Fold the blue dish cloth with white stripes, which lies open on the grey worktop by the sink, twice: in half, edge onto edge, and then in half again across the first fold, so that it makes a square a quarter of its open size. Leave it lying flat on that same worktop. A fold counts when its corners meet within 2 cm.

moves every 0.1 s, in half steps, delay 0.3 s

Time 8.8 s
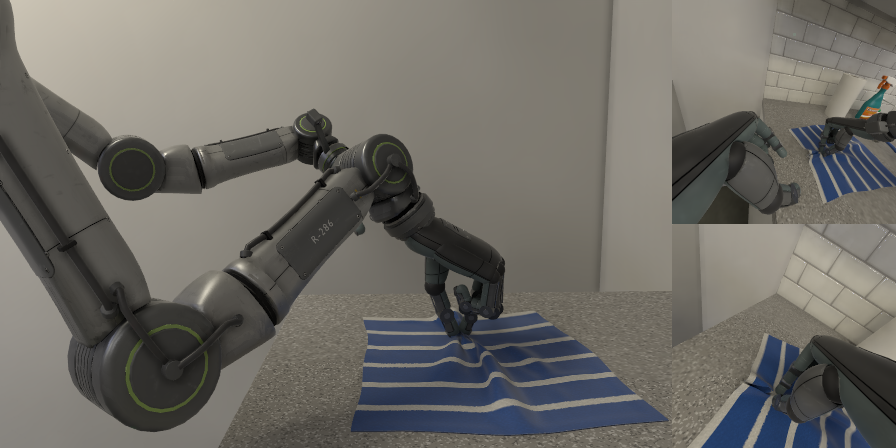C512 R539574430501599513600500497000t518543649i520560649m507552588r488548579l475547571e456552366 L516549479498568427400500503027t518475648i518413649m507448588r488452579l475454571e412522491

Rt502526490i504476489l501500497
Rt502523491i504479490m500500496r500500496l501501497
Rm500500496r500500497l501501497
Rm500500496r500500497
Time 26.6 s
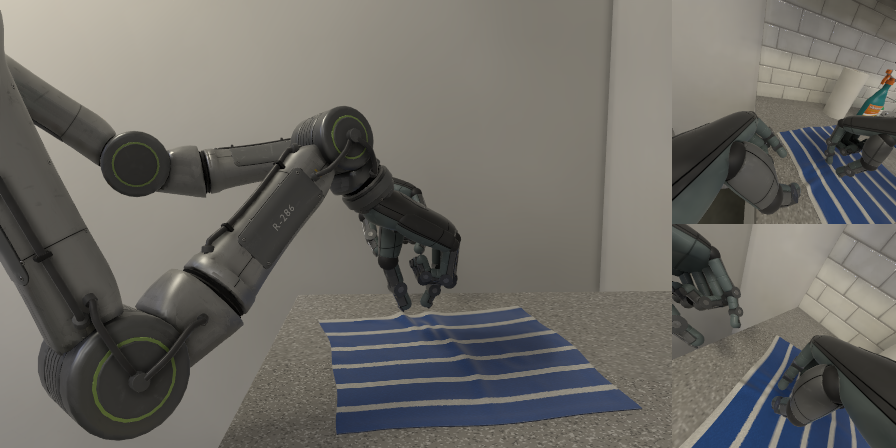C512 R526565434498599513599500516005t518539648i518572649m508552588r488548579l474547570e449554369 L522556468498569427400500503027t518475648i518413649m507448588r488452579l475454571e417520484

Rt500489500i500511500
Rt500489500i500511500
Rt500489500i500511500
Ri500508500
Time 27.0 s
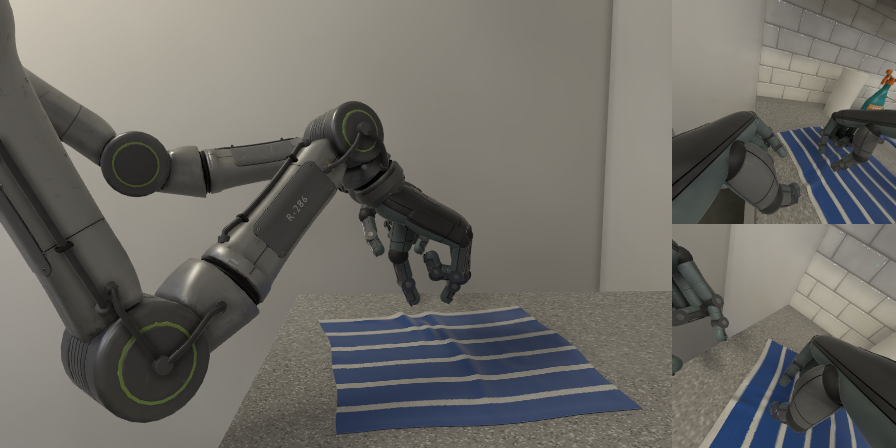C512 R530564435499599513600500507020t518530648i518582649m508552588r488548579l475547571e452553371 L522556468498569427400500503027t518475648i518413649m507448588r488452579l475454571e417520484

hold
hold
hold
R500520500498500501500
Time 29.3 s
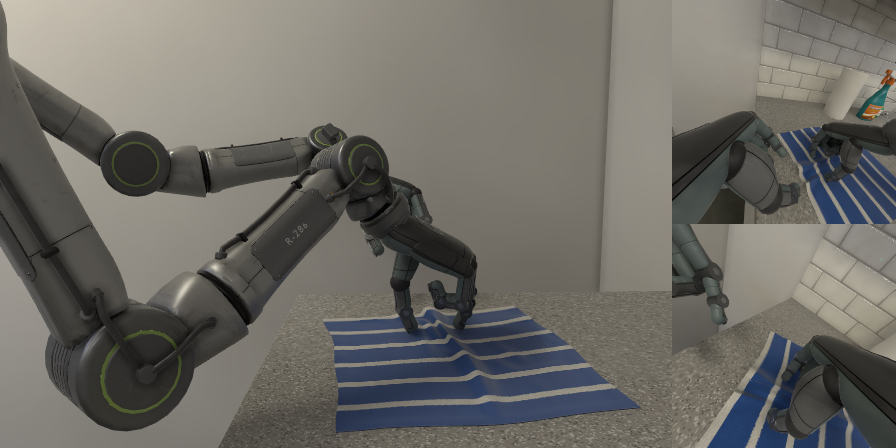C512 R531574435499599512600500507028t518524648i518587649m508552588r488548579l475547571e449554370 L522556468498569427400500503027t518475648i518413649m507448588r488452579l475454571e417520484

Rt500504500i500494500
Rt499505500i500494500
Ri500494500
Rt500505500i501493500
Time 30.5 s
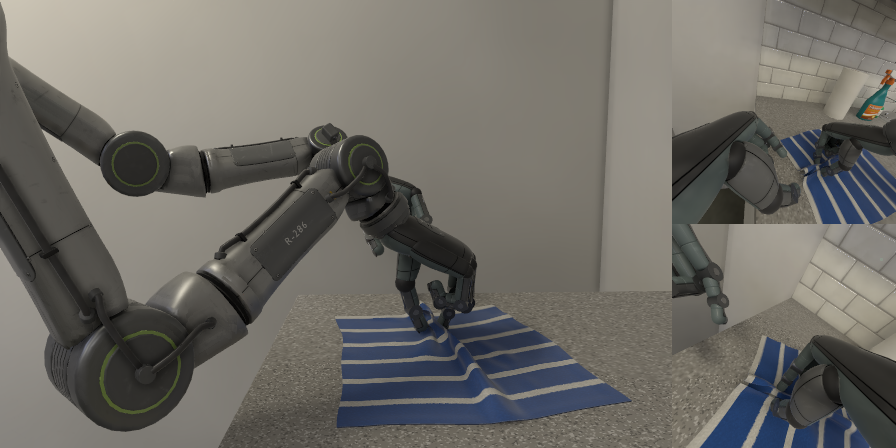C512 R531574435499599512600500507003t518538648i520565650m508552588r488548579l475547571e449554370 L522556468498569427400500503027t518475648i518413649m507448588r488452579l475454571e417520484

Rt499503499i500501500
Rt501512496i502490496m500500499r500500498l500500499
Rt501522492i503481492m500500496r500500496l500500497
Rt502529489i504475488l501500497
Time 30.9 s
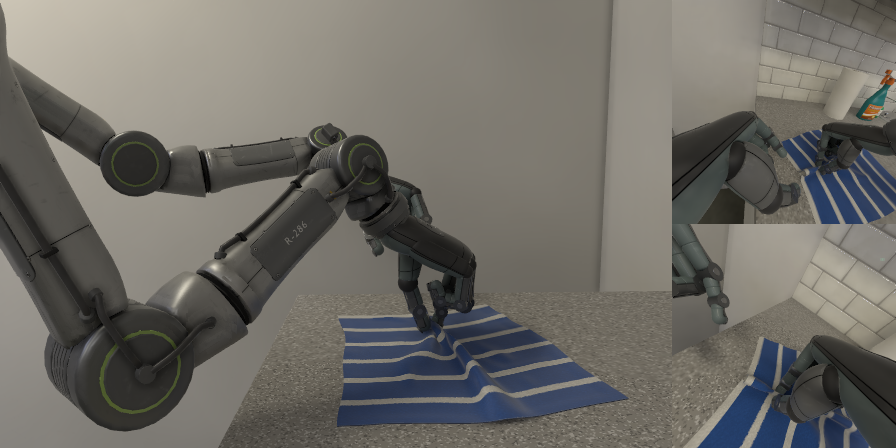C512 R531574435499599512600500507000t518542649i520560649m508552588r488548579l475547571e449554370 L522556468498568427400500503027t518475648i518413649m507448588r488452579l475454571e417520484

Rm500500496r500500496l501501497
Rm500500496r500500497l501501497
Rm500500496r500500497
Rm500500496r500501497l500500497
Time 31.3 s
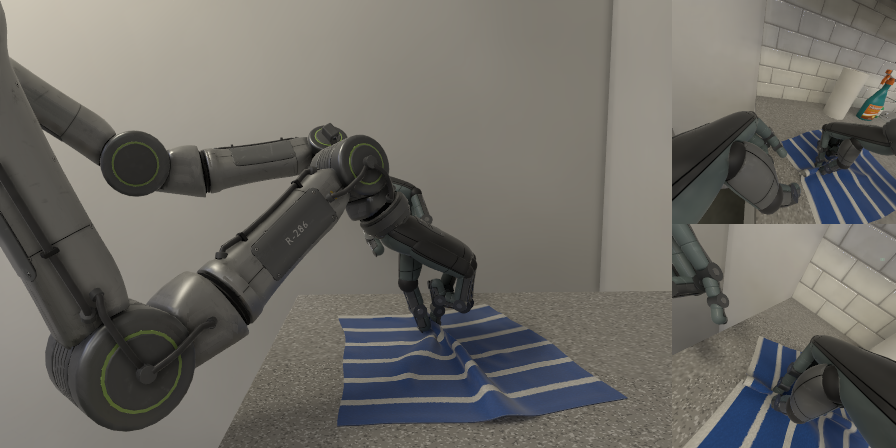C512 R531574435499599512600500507000t518543648i523558649m508552584r488548575l475547568e449554370 L522556468498569427400500503027t518475648i518413649m507448588r488452579l475454571e417520484

Rm500500496r500501497
Ri503475488r500501497l500501497
Rm500501497r500501497
Rl500501498
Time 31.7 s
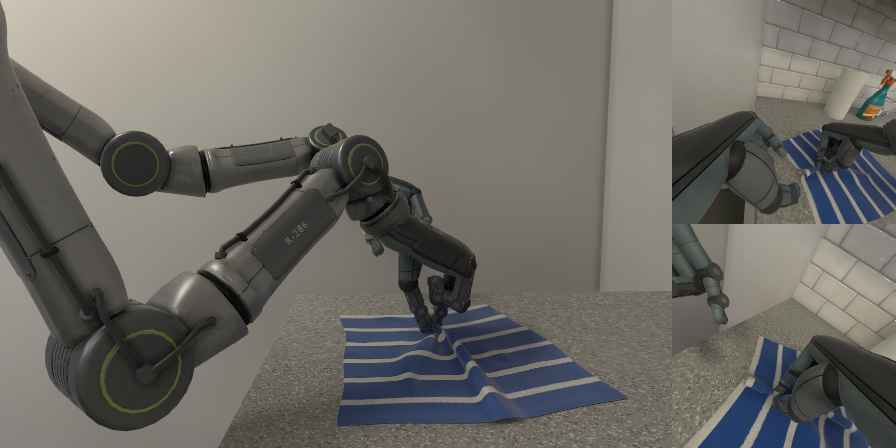C512 R531574435499599512600500507000t517543648i522559649m508552579r488548571l475548564e449554370 L522556468498569427400500503027t518475648i518413649m507448588r488452579l475454571e417520484

Rm500501498r499501498l500501498
Rr499502499
Rr499502499
hold
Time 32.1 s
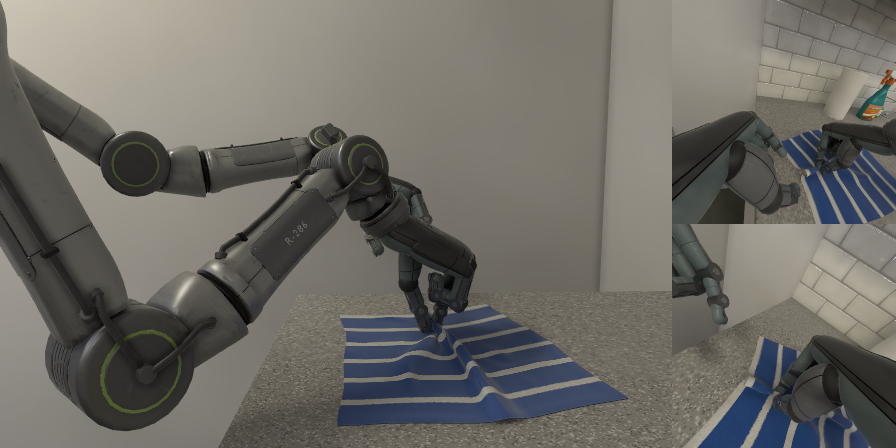C512 R531574435499599512600500507000t517543648i521559649m508554575r488549567l474549561e449554370 L522556468498568427400500503027t518475648i518413649m507448588r488452579l475454571e417520484

Rr500501499
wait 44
R492498508
R483492521500496500500
R466492544500492500500
R454488562500488500500
R447482568500486500500
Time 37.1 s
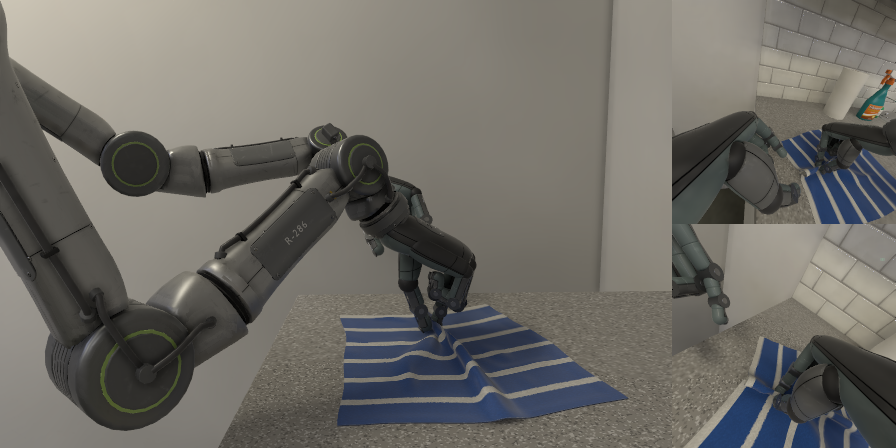C512 R530574436499599512600500507000t517543648i521559649m508554575r488551566l474550560e448554371 L522556468498569427400500503027t518475648i518413649m507448588r488452579l475454571e417520484

R452472562500486500500 L494496500
R466458542 L485496500494498500500
R481452522 L475496500489498499500
R492460508 L469496500485496500500
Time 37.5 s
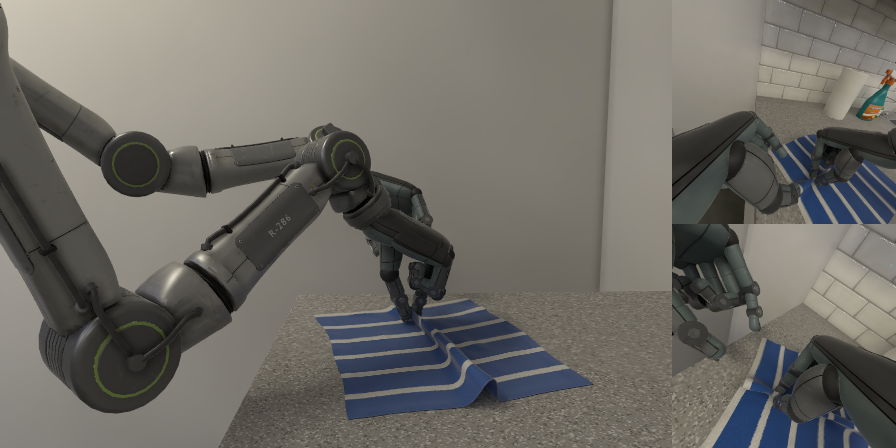C512 R523572446498599512599500514000t517543648i521559649m508554575r488551566l474550560e442554380 L522556468498568427400500503027t518475648i518413649m507448588r488452579l475454571e417520484

L469496500485496500500
L477496500
R498494499
L494496500
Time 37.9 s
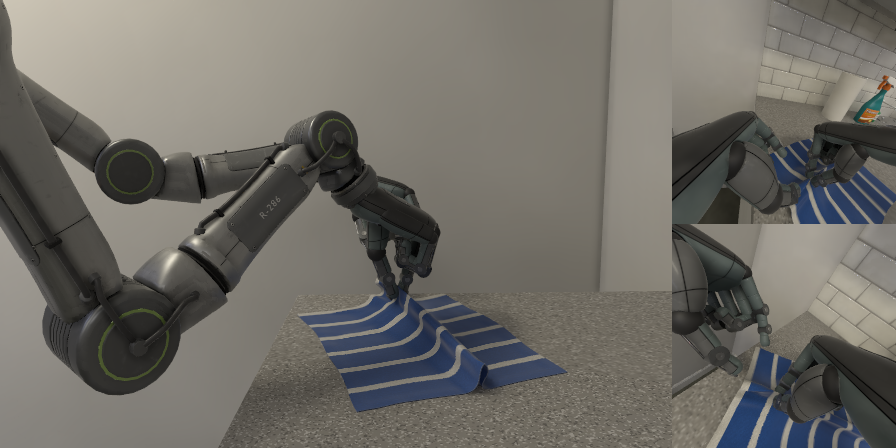C512 R521566449498599512599501516000t517543648i521559649m508554575r488551566l474550560e442552384 L519555468500564423400500501027t518475648i518413649m507448588r488452579l475454571e413524483

hold
hold
hold
hold
hold
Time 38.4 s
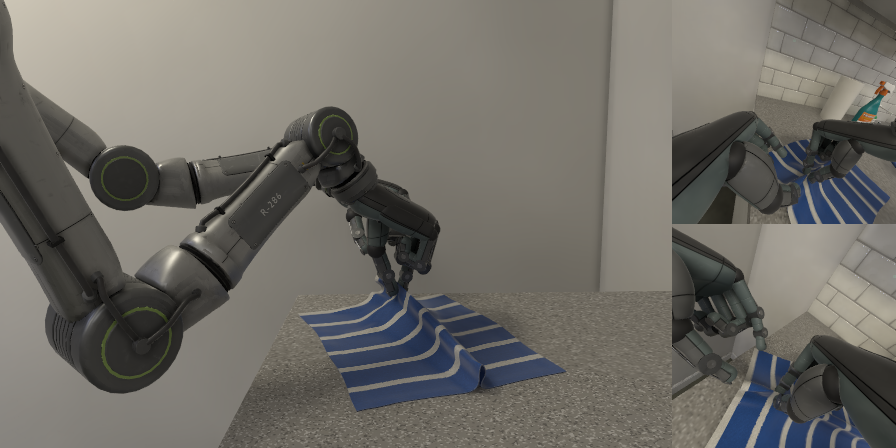C512 R521565448497599512599501516000t516544648i521559649m508554575r488551566l474550560e442552384 L518555468500562422400500500027t518475648i518413649m507448588r488452579l475454571e412525483

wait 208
R496500501499498498500t504523492i503480491m500500501r500500501l500500501
R494500500499496498500t503505497i500500498m500499506r500499502l501499502
R494502500t502485500i498522501m500498510r500499506l501498506
R494502500500494500500t502478500i498529500m499501509r500498507l501497509
R494502500t501477501i498528500m499500507
R492502500500494500500t500489500i499513500m500499504r500500502l500499505
R492502500500494500500t500497500m500499502r500500502
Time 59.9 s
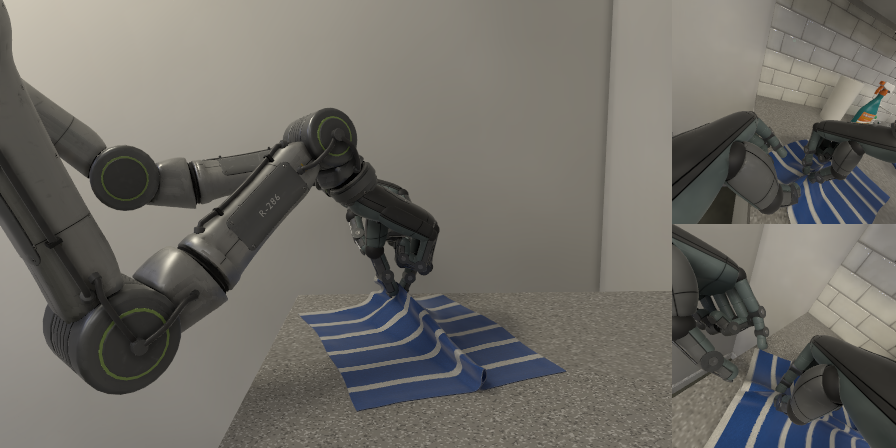C512 R520566448498599511598500518006t518537648i520571649m508552583r488550571l475548564e441553384 L518555468500562422400500500027t518475648i518413649m507448588r488452579l475454571e412525483

R492502500500494500500i500499500m500500501r500500502
R492502500500494500500r500500502
R494502500r500499502
R494502500500494500500
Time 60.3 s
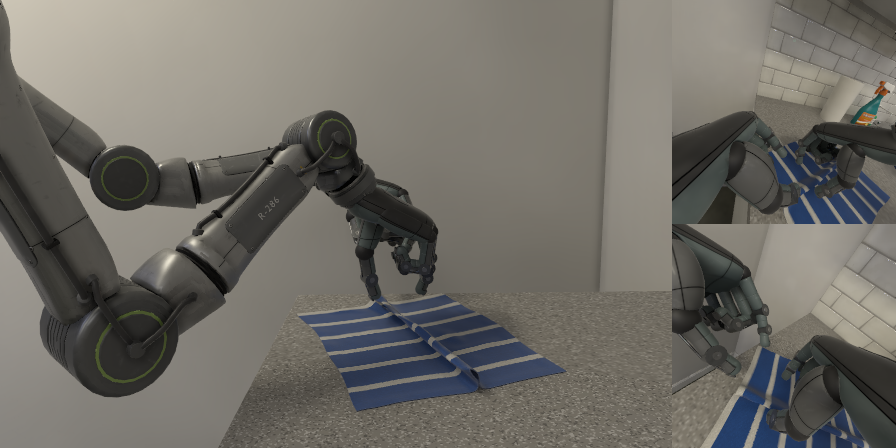C512 R520566448497599511598500521032t518521648i518591649m507552588r488549576l474546571e441553383 L518555468500562422400500500027t518475648i518413649m507448588r488452579l475454571e412525483

R494502500
R494500500r500500501
hold
hold
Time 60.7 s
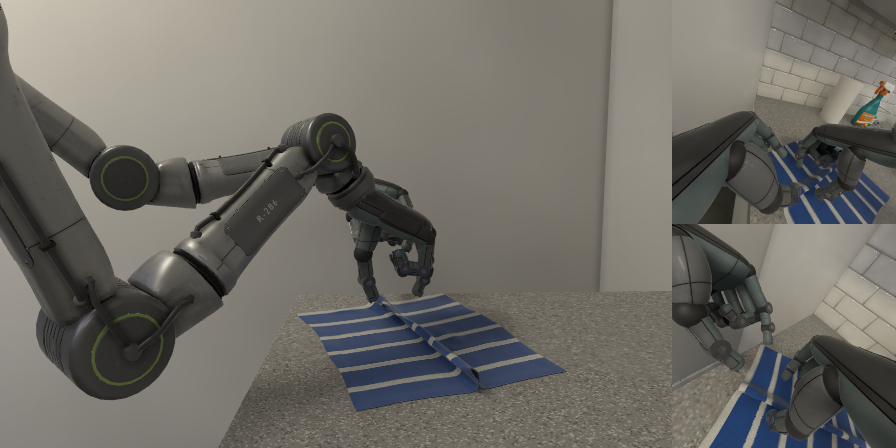C512 R519567448497599511597500524032t518521648i518589649m507552588r488548578l474546571e440553383 L518555468500562422400500500027t518475648i518413649m507448588r488452579l475454571e412525483

hold
R518488497500496500500t500502500i500499500
R538480494500492500500t500505500i500496500
R560480491t500506499i500495499m500500499r500500499l501500499
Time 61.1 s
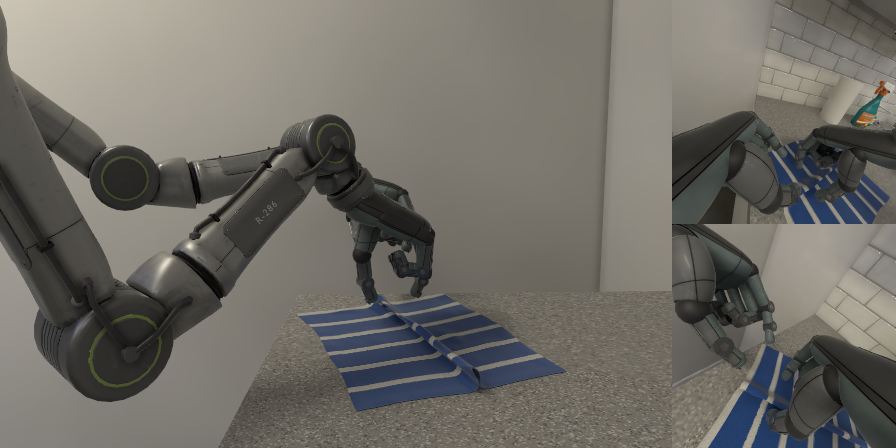C512 R519567448497599511597500525032t518521648i518589649m507552588r488548579l474546571e440553383 L518555468500562422400500500027t518475648i518413649m507448588r488452579l475454571e412525483

R569488486t500501500i499500500m500500501r500499500l501500500
R575498485502498499500t499501500i499499500m500500501
R574504483t500505500i500495500m500500499r500500499l500500499
R562518486t499500500i500500501m500500499r500501500l500501500
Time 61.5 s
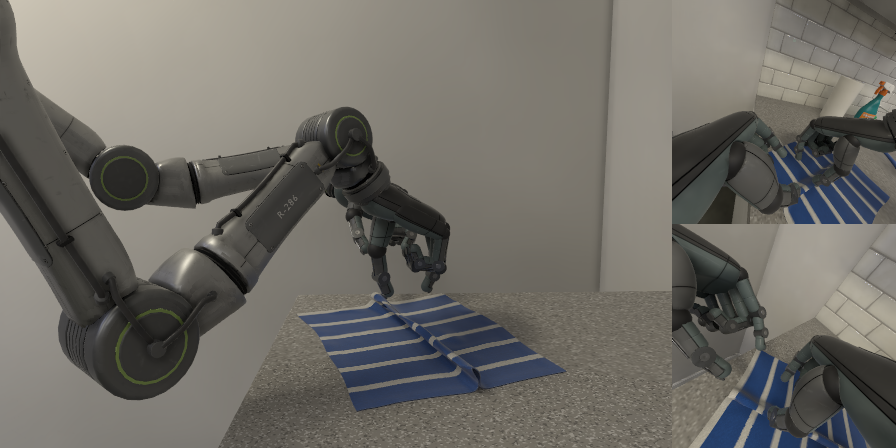C512 R526565447496599511596501528025t518526648i518586649m507552588r488548578l475546571e451552379 L518555468500562422400500500027t518475648i518413649m507448588r488452579l475454571e412525483

R547530490t500502500i500499500
R525538493t500498500m500500501r500500501
R510536497i500499500
R499530498
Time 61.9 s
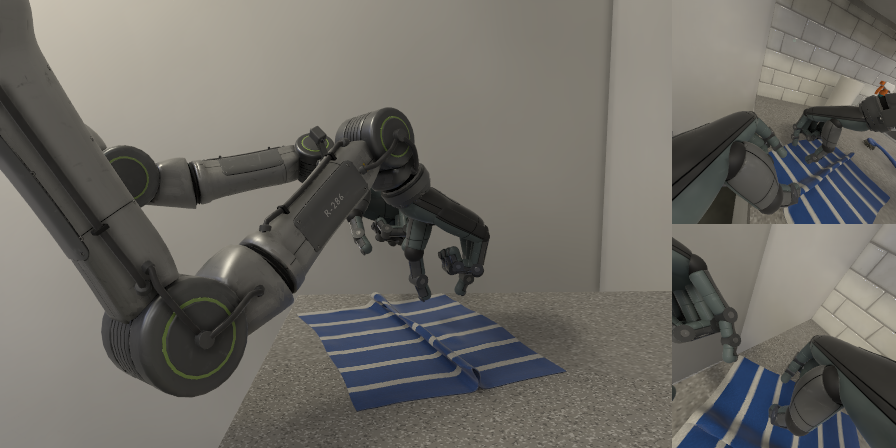C512 R537568445496599511596501529023t518528648i518586649m507552587r488548578l475547571e461549373 L518555468500562422400500500027t518475648i518413649m507448588r488452579l475454571e412525483

R496524499l500499500
R496516501
hold
hold
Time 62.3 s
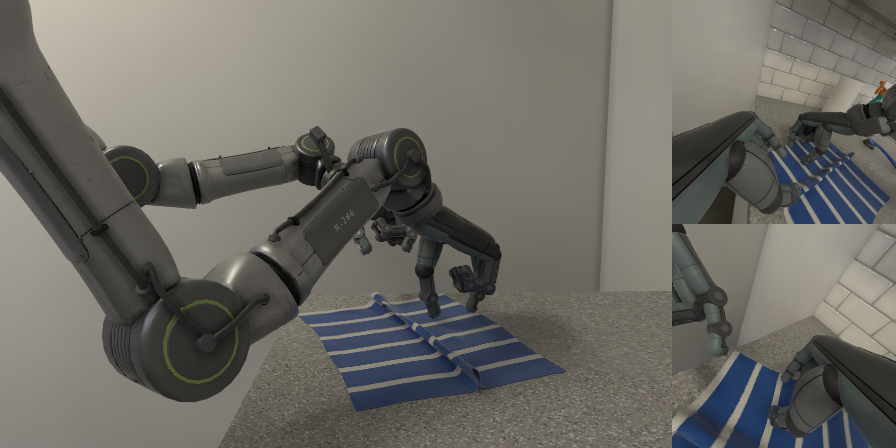C512 R539573445496599511596500529024t518527648i518585649m507552588r488548579l475547571e460550371 L518555468500562422400500500027t518475648i518413649m507448588r488452579l475454571e412525483

hold
R505502503
R514502505
R522502507
R525502508i499501500
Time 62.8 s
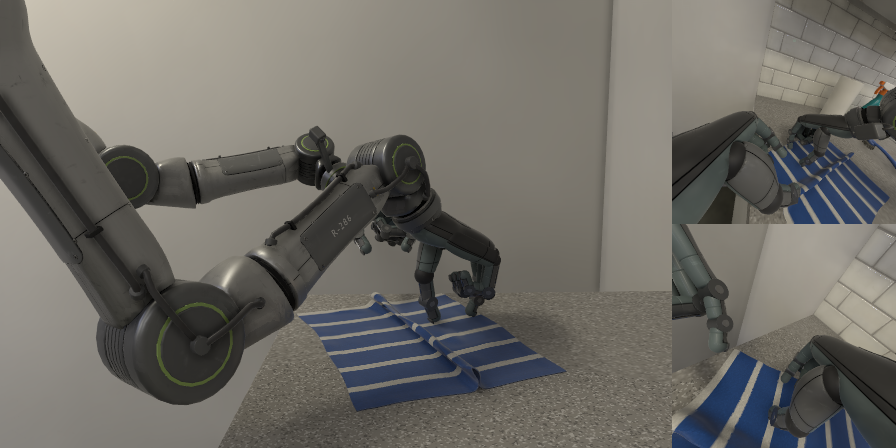C512 R539574445497599512596500529024t518526648i518585649m507552588r488548579l475546571e460550371 L518555468500562422400500500027t518475648i518413649m507448588r488452579l475454571e412525483

R527502507
R527502507i499502500
R527502507
R525502508
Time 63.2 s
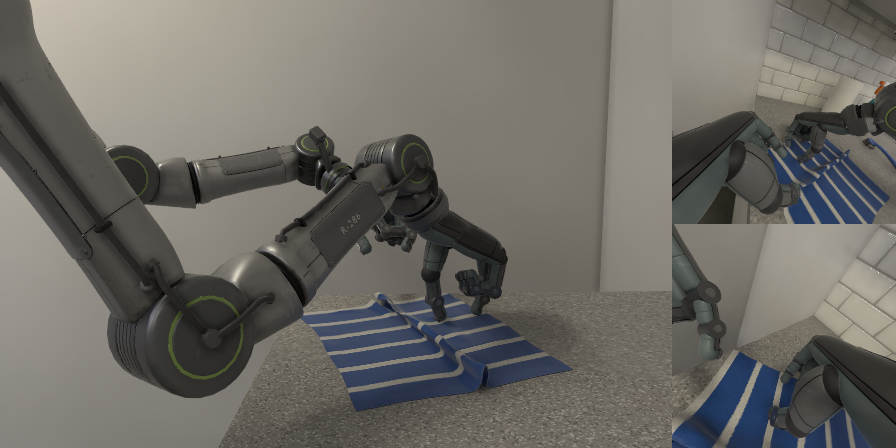C512 R542574446497599512596500529024t518526648i518583649m507552588r488548579l475546571e464548372 L518555468500562422400500500027t518475648i518413649m507448588r488452579l475454571e412525483

Ri500502500
hold
Rt500501501
Rt500501500
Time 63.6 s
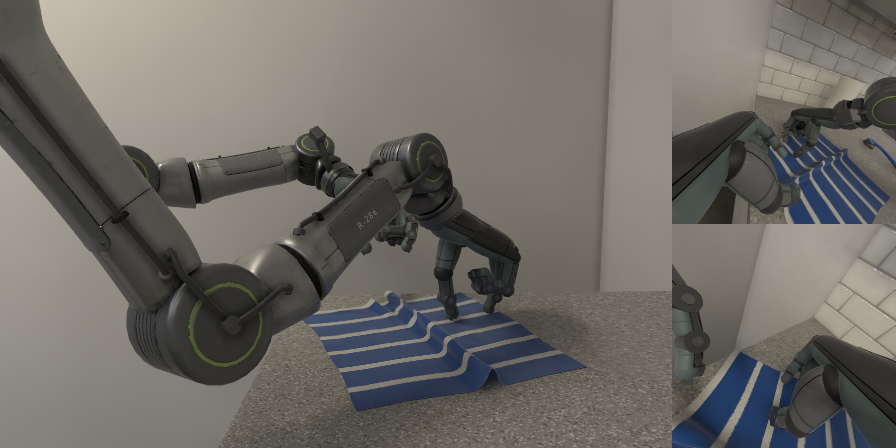C512 R547574447497599512596500529024t518526648i518584649m507552588r488548579l475546571e468546373 L518555468500562422400500500027t518475648i518413649m507448588r488452579l475454571e412525483

Rt500505499i500496499m500500499r500500499l500501499
Rt501509498i501492499m500500496r500500496l501500497
R498494499t501507499i501493499m500500497r500500497l501500498
R494482500t500501500i500499500m500500499r500500499
R485468498t499492501i499508501m500500503r500500502l500500502
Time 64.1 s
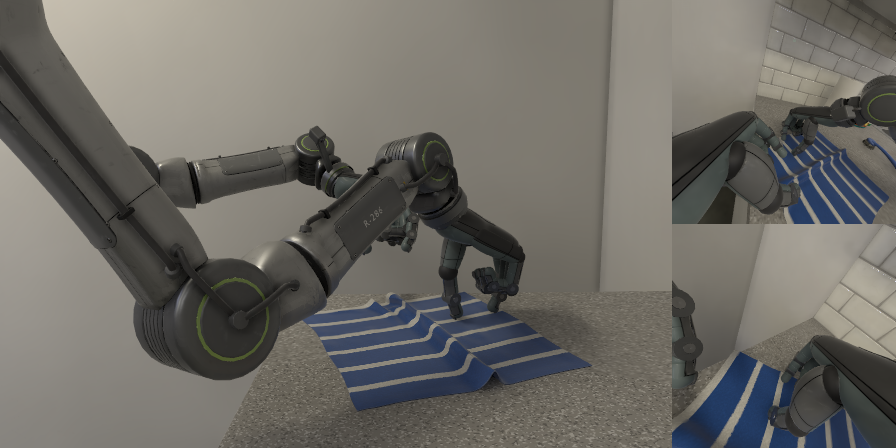C512 R548574447496599512596500529021t518528648i518583648m507552588r488548578l474547570e468546373 L518555468500562422400500500027t518475648i518413649m507448588r488452579l475454571e412525483

R474454496t499487501i499512501
R460456496t499494501i499505501r500500502
R448464497t500495500i500504500m500500501
R438478500t500498500
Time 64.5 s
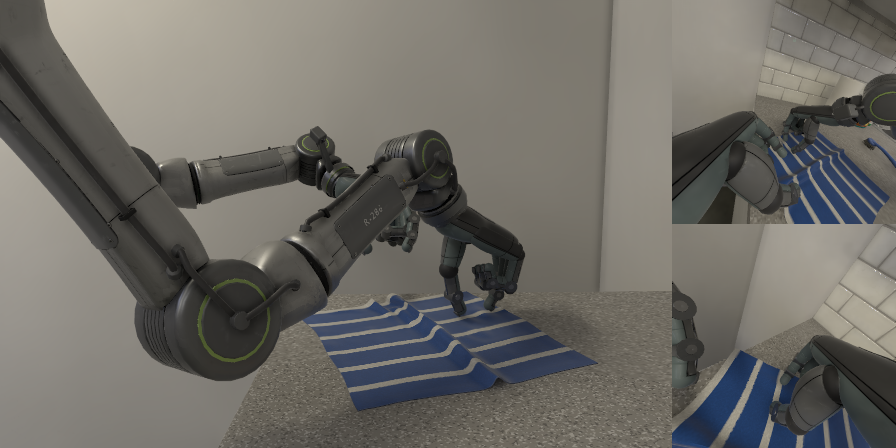C512 R547572447497599512596500529022t518528647i518584649m508552587r489548577l475546570e468546373 L518555468500562422400500500027t518475648i518413649m507448588r488452579l475454571e412525483

R432488501t500495500i500505500
R430494502t500498500i500502500
R431496504t500496500i500504500
R433498503i500502500
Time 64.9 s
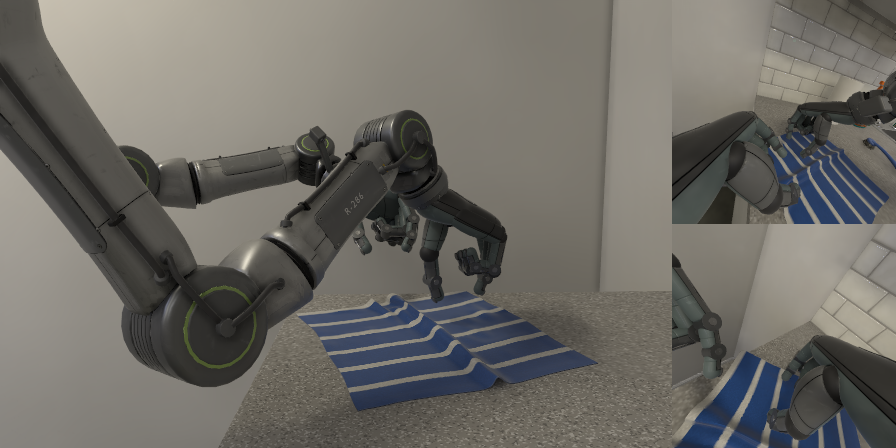C512 R539566447497599512596500528032t518522648i518590649m508552588r489548578l475546571e461549374 L518555468500562421400500500027t518475648i518413649m507448588r488452579l475454571e412525483

R435502503498502501500t500495500i500505500
R445510502i500503500
R461524502
R480530501
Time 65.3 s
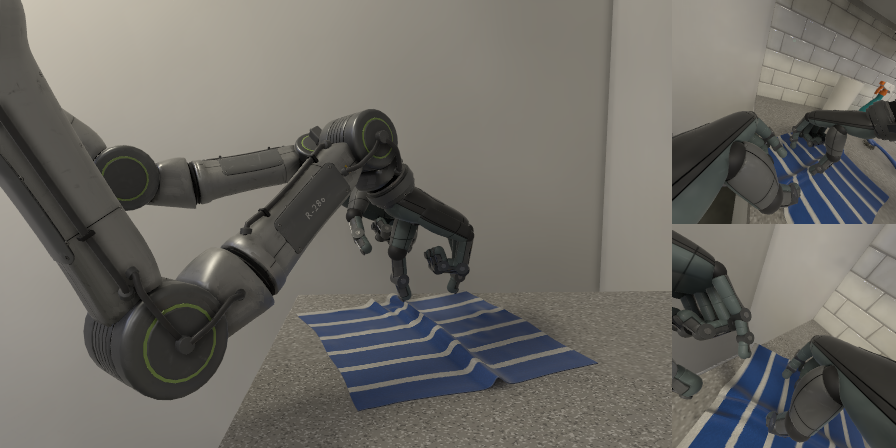C512 R528566447497599512596500528038t517517648i518594649m508552588r489548578l475546571e451552378 L518555468500562421400500500027t518475648i518413649m507448588r488452579l475454571e412525483

R490534501
R496530501
R496526501
R496520499
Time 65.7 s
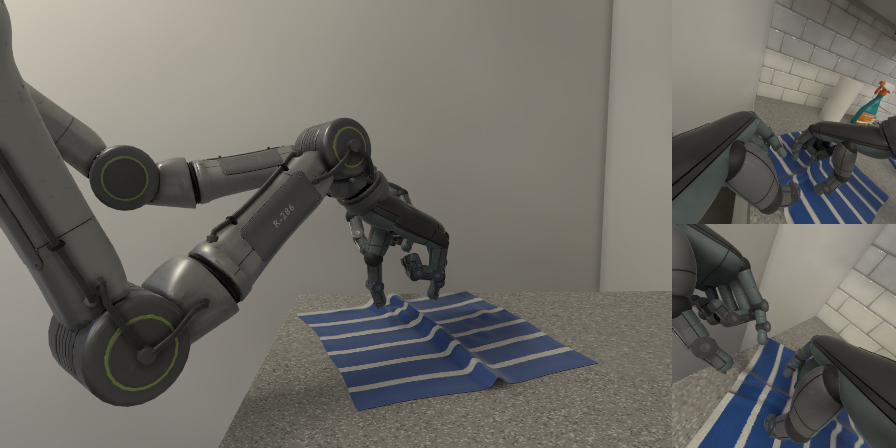C512 R523570447497599511596500528042t518514648i518597649m508552588r489548578l475546571e444554379 L517555468500562421400500500027t518475648i518413649m507448588r488452579l475454571e412525483

hold
hold
hold
hold
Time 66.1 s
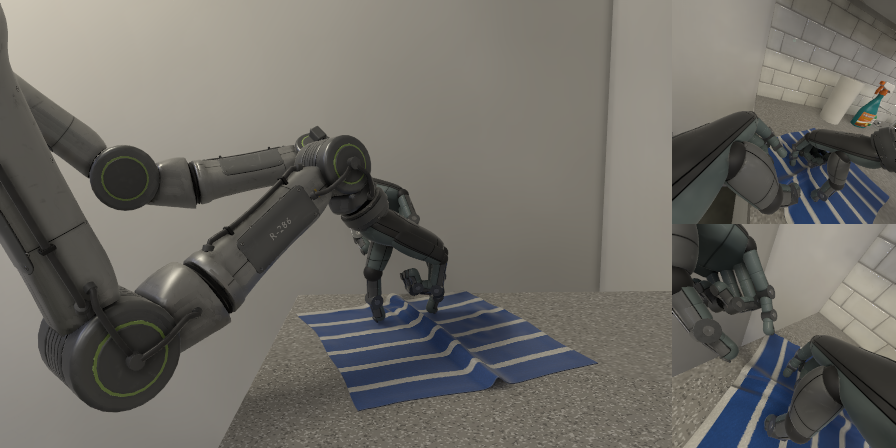C512 R522574448497599511596500528042t518514648i518597649m508552588r489548578l475546571e442554378 L518555468500562422400500500027t518475648i518413649m507448588r488452579l475454571e412525483

R498494501
R498488501
R502488501
R507490502
R504498501
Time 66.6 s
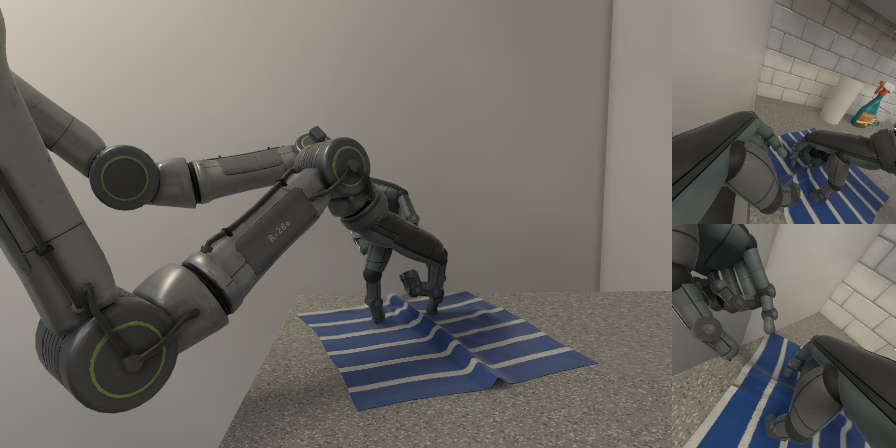C512 R522574448497599511596500528042t518514648i518597649m508552588r489548578l475546571e443554378 L518555468500562421400500500027t518475648i518413649m507448588r488452579l475454571e412525483

R502504501
R500508500
R498508501
hold
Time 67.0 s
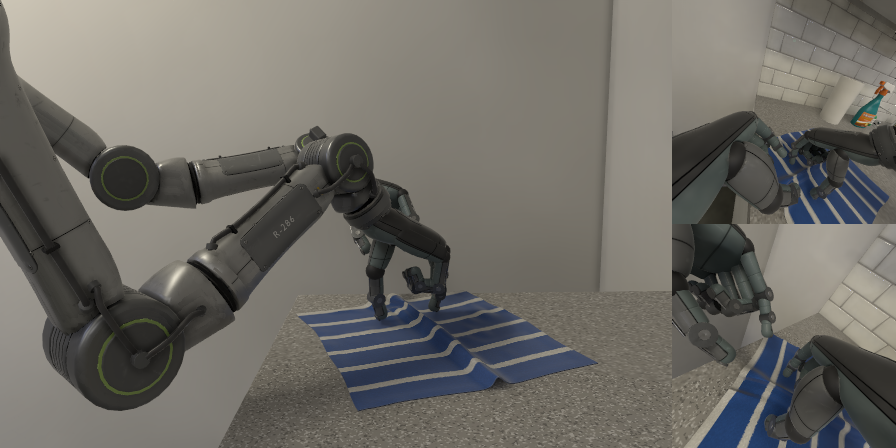C512 R523573448497599511596500528042t518514648i518597649m508552588r489548578l475546571e444554378 L518555468500562422400500500027t518475648i518413649m507448588r488452579l475454571e412525483

hold
Rt500503500i500498500
Rt500506500i500495500
hold
Ri500495500
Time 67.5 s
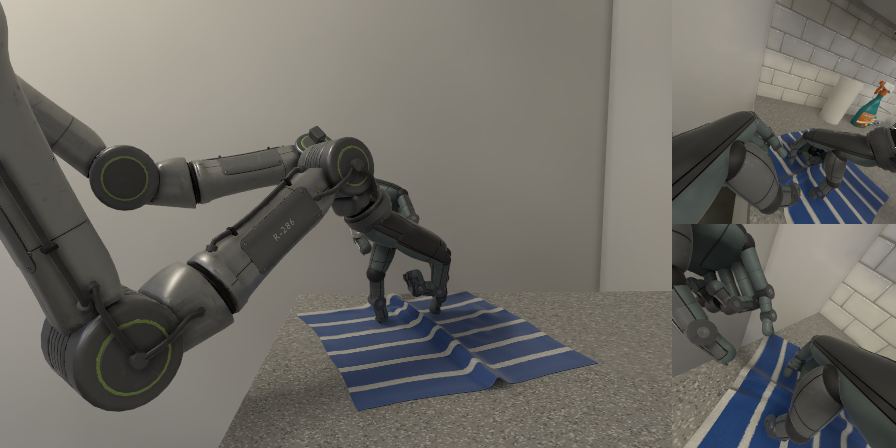C512 R524574448497599511596500528042t517515648i518597649m508552588r489548578l475546571e444554378 L517555468500562422400500500027t518475648i518413649m507448588r488452579l475454571e412525483

R498502499t500504500i500495500
Rt500504500i500495500
Ri500496500
Rt500504500i500496500
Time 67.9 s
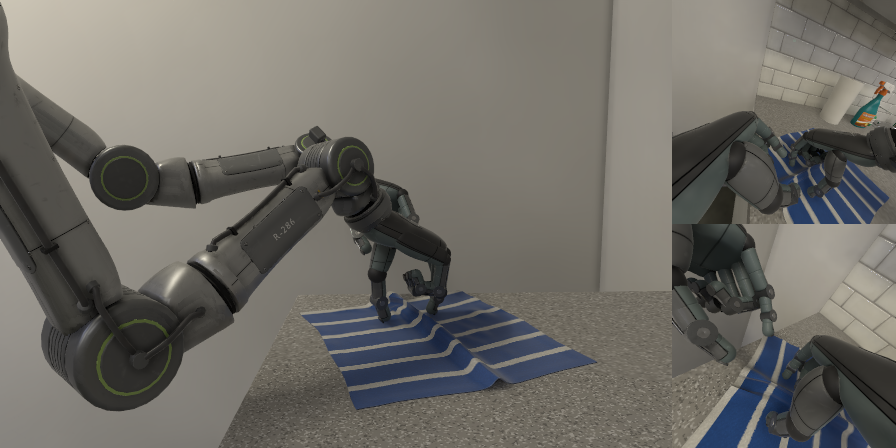C512 R524574448497599511596500528034t517519648i518591649m508552588r489548578l475546571e444554378 L517555468500562422400500500027t518475648i518413649m507448588r488452579l475454571e412525483

Rt500504500i500496500
Rt500504500i500496500
Rt500504500i500496500
Rt500504500i500496500
Rt500504500i500496500
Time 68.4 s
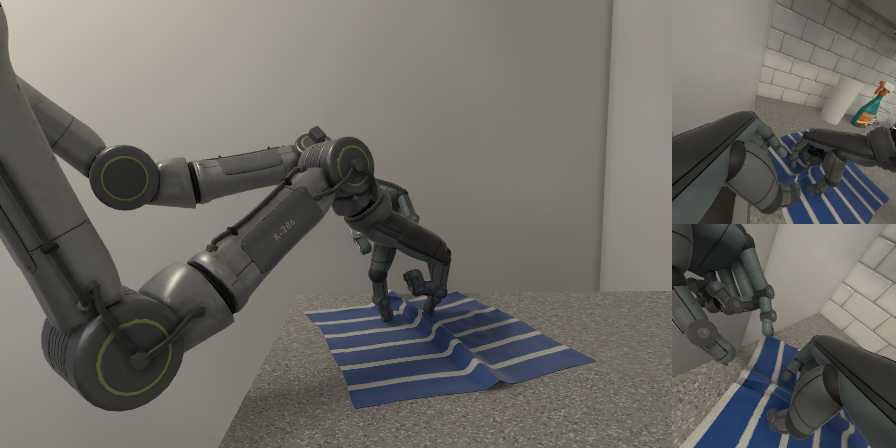C512 R524574448497599511596500528028t518523648i518586649m508552588r489548578l475546571e444554378 L518555468500562422400500500027t518475648i518413649m507448588r488452579l475454571e412525483

Rt500505500i500496500
Rt500505500i500496500
Rt500505500i500495500
Rt500505500i500495500
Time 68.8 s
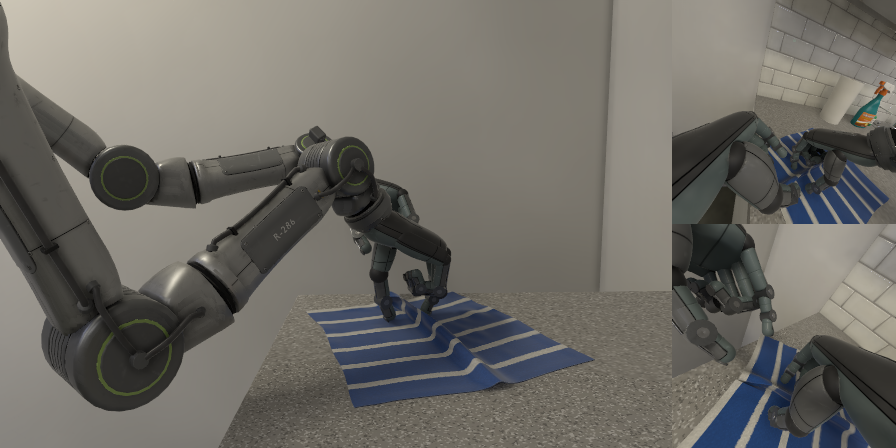C512 R524574448497599511596500528022t518527648i518582649m508551588r489548578l475546571e444554378 L517555468500562422400500500027t518475648i518413649m507448588r488452579l475454571e412525483

Rt500505500i500495500
Rt500505500i500495500
Rt499505500i500495500
Rt499505500i500495500
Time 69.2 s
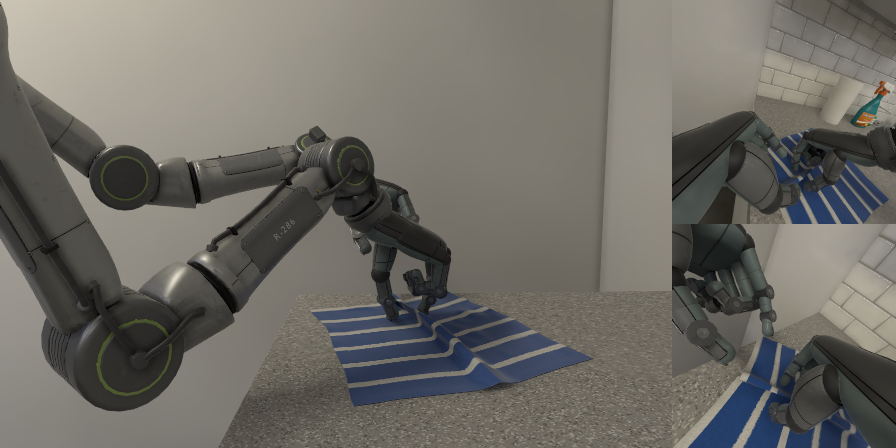C512 R524574448497599511596500528014t518532648i518577649m508552588r489548578l475546571e444554378 L517555468500562422400500500027t518475648i518413649m507448588r488452579l475454571e412525483

Rt500505500i501495500
Rt500505500i501495500
Rt500506500i501494500
Rt499506500i500495500
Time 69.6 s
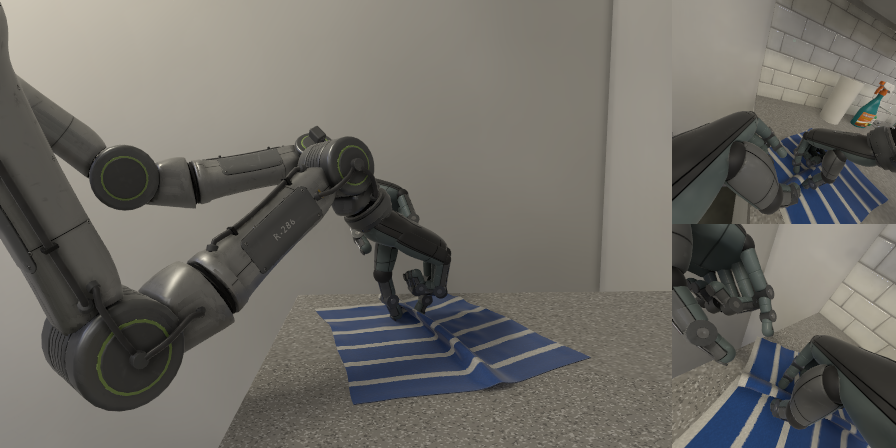C512 R524574448497599511596500528006t518538648i519571649m508552588r489548578l475546571e444554378 L517555468500562422400500500027t518475648i518413649m507448588r488452579l475454571e412525483

Rt499506500i500494500
Rt500506499i501494499
Rt500506500i501494499
Rt500503499i500497499
